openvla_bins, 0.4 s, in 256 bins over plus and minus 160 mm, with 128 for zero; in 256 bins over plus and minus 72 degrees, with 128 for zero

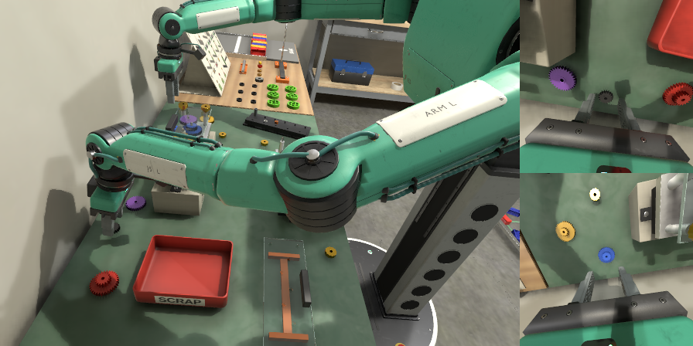R -272 -243 937, -11 78 62, -2 62 -79, 46. L -323 106 657, -31 75 59, 1 62 -78, 43. Base. Camera 552, 10 -78 -62

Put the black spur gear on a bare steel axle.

128 128 128 128 128 128 106 124 135 135 128 123 123 123 128 128 128
